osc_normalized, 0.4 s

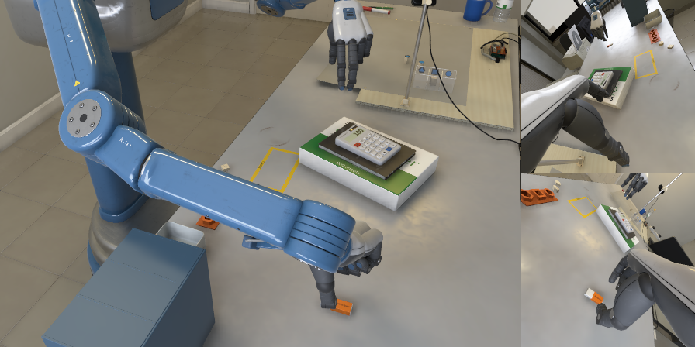R 806 -542 821, 15 0 -99, 0 100 0, 35, tips 22 26 169, 23 102 160, 8 62 106, -14 57 94, -30 56 85. L 629 160 903, 0 0 -100, -47 88 0, 136, tips 21 16 175, 34 -149 177, 9 -149 178, -14 -57 93, -31 -56 84. Camera 883 -1107 1529, -29 73 -62, 93 36 -1

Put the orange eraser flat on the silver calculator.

[-0.003, 0.004, -0.070, 0.003, -0.010, 0.001, 0.67, 0.008, 0.044, -0.040, 0.002, -0.035, 0.002, 0.000, 0.000, 0.000, 0.000, 0.000, 0.000, 0.000, 0.000, 0.000, 0.000, 0.000, 0.000, 0.000, 0.000, 0.000, -1.00, 0.000, 0.000, 0.000, 0.000, 0.000, 0.000, 0.000, 0.000, 0.000, 0.000, 0.000, 0.000, 0.000, 0.000, 0.000]
